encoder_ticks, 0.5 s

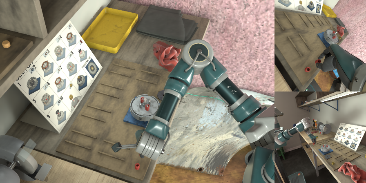R joints 117 27 -120 119 -95 97 -29, 458 -111 64, 0 0 -100, 42 -91 0, 3, tips 14 33 125, 16 59 126, 6 44 67, -10 41 60, -21 40 54. Torso joints 625. Base. Camera 246 503 1084, 24 -64 -73, -94 -35 0
3375,2358,677,3407,963,3147,1720,3,14,33,125,16,59,126,6,44,67,-10,41,60,-21,40,54,625,0,0,2048

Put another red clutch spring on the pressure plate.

3413,2438,646,3419,918,3121,1613,0,15,41,123,17,51,124,6,45,67,-10,41,60,-21,40,54,625,0,0,2048
